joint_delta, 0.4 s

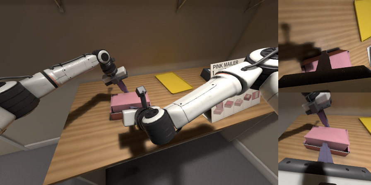R joints 101 21 -108 132 -144 80 -66, 455 5 903, 74 25 -63, 21 -97 -14, 0. L joints 86 17 -80 60 94 -77 45, 616 35 876, 11 -37 -92, 5 -93 37, 0. Torso joints 281. Base. Head -5 40. Camera 154 -7 1260, 76 -6 -64, -8 -100 0

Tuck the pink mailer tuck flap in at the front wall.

R504500506506510504501500 L500498499503501498506530 B500500500 E501500
